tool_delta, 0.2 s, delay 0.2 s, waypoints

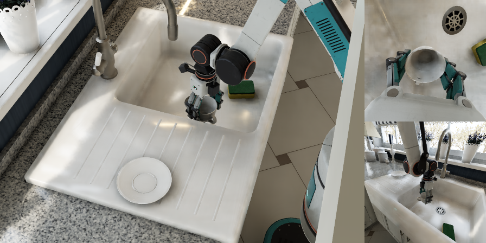R 60 1140 1039, 0 100 0, 76 0 65, 83. Camera 1948, -1 76 65, 100 1 0

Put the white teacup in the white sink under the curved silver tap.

R564466553499500497490
